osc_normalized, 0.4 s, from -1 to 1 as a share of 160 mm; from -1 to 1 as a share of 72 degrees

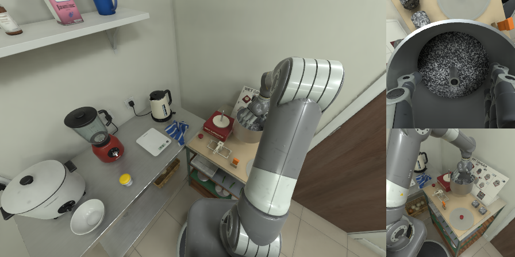R 616 -167 1120, 0 0 -100, -45 90 0, 143, tips 0 -72 180, 30 87 181, 0 94 178, -30 87 181. Base. Camera 19 161 1746, 64 4 -76, 6 -100 0

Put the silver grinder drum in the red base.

[0.191, 0.282, 0.372, -0.003, -0.006, 0.000, -1.00, 0.000, 0.001, 0.006, 0.000, 0.000, 0.000, 0.000, 0.010, -0.005, 0.000, 0.000, 0.000, 0.000, 0.000, 0.000]
